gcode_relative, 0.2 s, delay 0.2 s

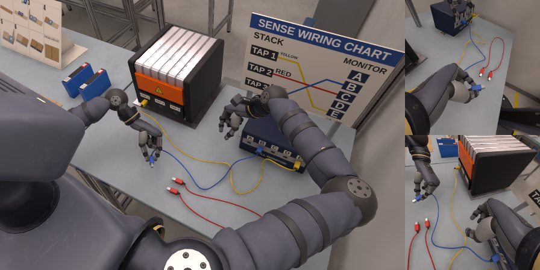R 533 -95 1006, -43 15 -89, 63 76 -18, 12, tips 15 28 124, 15 67 125, 6 43 74, -10 40 66, -22 39 59. L 378 102 928, -63 -33 -70, -64 74 23, 1, tips 15 -36 125, 16 -59 126, 7 -45 63, -10 -42 56, -22 -42 51. Base. Camera 35 -267 1692, 53 27 -80, 46 -89 1

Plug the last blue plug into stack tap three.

T1 G91 G1 X0.0 Y0.0 Z0.0 A0.0 B0.0 C0.0 S12.6
T2 G91 G1 X9.7 Y3.8 Z3.7 A2.8 B4.8 C14.6 S0.0
